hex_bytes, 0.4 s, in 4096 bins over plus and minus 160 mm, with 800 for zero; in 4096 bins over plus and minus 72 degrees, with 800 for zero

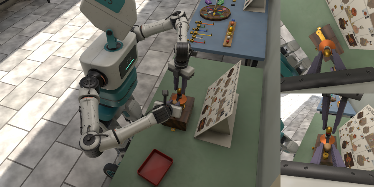R 105 891 804, 33 57 75, 92 0 -40, 29. L 140 871 882, 0 100 0, 72 0 -69, 35. Base. Camera 1093, -6 71 71, 100 8 0

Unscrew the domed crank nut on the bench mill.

800800800800800800C618018007F8802803DABB9E800800800
